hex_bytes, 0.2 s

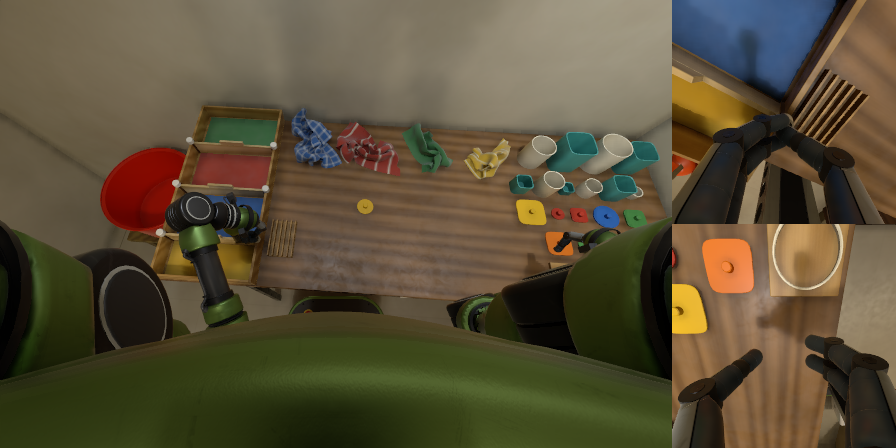R 609 710 171, 0 100 0, 2 0 -100, 45, tips 0 -32 146, 12 30 147, -12 30 147. L -240 742 251, 0 100 0, 94 0 35, 0, tips 0 0 143, 12 -3 145, -12 -2 145. Base. Head 0 69. Camera 837, 0 93 36, 100 0 0

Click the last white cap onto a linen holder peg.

800800800800800800A478008008008008008008008008007FF7FE822800800800FFF800800800800800800800800800800800800800800
